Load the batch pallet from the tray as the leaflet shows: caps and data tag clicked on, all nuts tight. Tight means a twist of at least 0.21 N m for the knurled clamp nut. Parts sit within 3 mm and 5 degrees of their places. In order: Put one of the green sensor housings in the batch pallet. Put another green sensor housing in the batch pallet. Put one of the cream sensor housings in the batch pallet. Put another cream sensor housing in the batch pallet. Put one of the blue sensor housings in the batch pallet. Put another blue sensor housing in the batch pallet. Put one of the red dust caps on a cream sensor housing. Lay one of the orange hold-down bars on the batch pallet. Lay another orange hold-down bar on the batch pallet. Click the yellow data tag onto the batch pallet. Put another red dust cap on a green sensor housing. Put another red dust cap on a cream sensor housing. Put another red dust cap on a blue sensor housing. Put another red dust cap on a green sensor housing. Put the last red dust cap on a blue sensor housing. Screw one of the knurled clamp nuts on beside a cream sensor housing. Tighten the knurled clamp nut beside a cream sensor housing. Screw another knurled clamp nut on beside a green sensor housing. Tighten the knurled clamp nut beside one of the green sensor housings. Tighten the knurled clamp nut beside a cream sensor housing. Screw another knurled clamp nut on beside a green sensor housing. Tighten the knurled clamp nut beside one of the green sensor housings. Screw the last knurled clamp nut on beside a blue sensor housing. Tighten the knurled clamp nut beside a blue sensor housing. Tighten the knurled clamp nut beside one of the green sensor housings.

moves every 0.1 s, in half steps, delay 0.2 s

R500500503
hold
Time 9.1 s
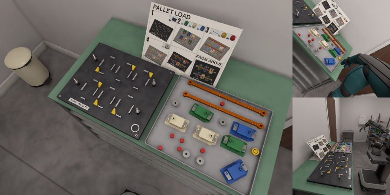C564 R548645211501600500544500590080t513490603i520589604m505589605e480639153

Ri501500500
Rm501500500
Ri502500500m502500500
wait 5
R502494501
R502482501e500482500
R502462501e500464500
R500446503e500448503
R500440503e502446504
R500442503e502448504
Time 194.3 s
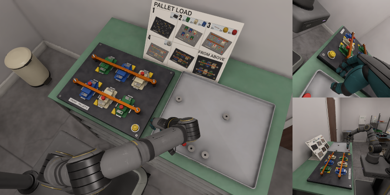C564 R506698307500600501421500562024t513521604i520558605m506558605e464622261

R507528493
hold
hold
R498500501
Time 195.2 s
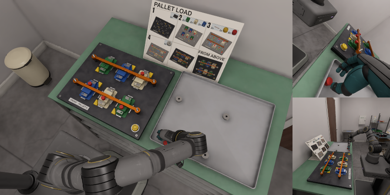C564 R509706302501600501421500561024t513521604i520558605m506558605e467625260

R502536499t500502500i500497500m500498500
R500526500t500508500i500495500m500492500
R498516501t500509500i500495500m500491500
R498508501t500504500i500495500m500495500
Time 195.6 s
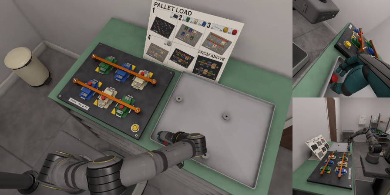C564 R509712301500600500421500561022t513522604i520557605m506557605e470628261

Rt500498500m500501500
R500504500t500504499i499498499m500499499
Rt501511497i499497498m500496498
Ri499497499
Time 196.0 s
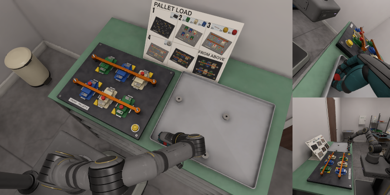C564 R509713301500600500421500561015t513525605i521552606m506552605e470629261

R501500502t501509497i499496499
R501498502
R500496500i499495499m499496499
R500490500
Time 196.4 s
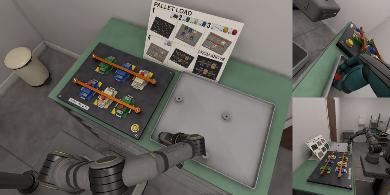C564 R509714301500600500421500561012t513527604i520553605m506551605e470629261

R498480501
R499470503
R501464502
R500466500
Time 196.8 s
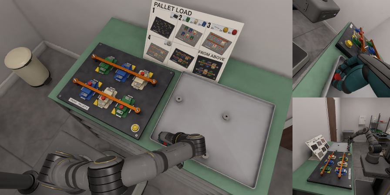C564 R509711301500600500421500561012t513527604i520553606m505551605e469628261

R500474500
hold
hold
hold
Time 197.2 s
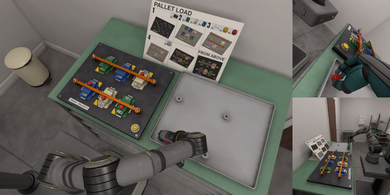C564 R509706301501600500421500561012t513527604i520553606m505551605e468625261

hold
hold
hold
R498500501
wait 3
R497480507
R491460515
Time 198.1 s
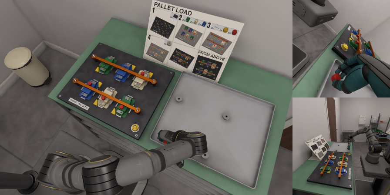C564 R509706301500600500421500561012t513527604i520553606m505551605e468625261

R469438541500496500500
R447432569500492500500
R429442597500490500500
R418458613500488500500t500507498
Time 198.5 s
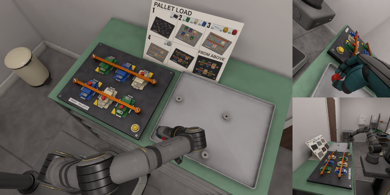C564 R505698307501600500419501559012t513527604i520553606m505551605e463620263

R412474619501488502500
R410482623501488502500
R410488623501488502500
R408492624500488500500t501509498i499494498m500495498
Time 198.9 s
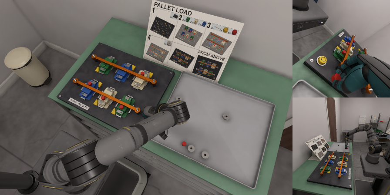C564 R490692327501600500416501554012t512527604i520553606m505551605e458616270

R408496624500488500500t501511497m500494498
R407500622502488499500i499493498
R409502621503488501500i499494498
R409502621503490501500t501512496
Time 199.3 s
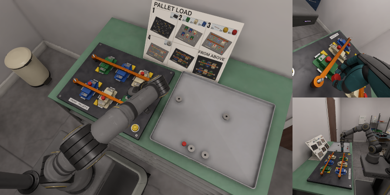C564 R474691348501600499412501547011t512527604i520552605m505550605e457616279

R410504623501490502500m500495497
R409506626500490500500
R411508625502488499500
R411510625502488499500
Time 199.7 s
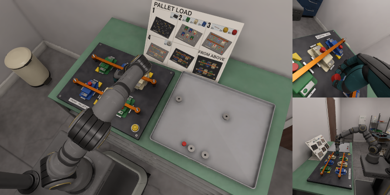C564 R458692370500600500409500541011t512527604i520552605m505551605e458621292

R411514622503488501500
R412518619503488501500
R423522603502490499500
R437526584502492499500
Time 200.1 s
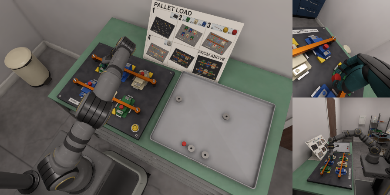C564 R442694391500600500406500534011t512527604i520552605m505551605e454631310

R460526556
R478524533
R491516513
hold
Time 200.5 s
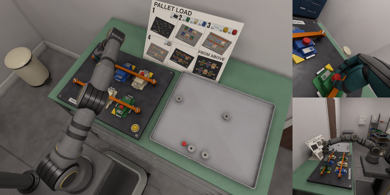C564 R433698403500600500405500531011t512527604i520552605m505551605e449642321

hold
hold
R502498499500498500500
hold
hold
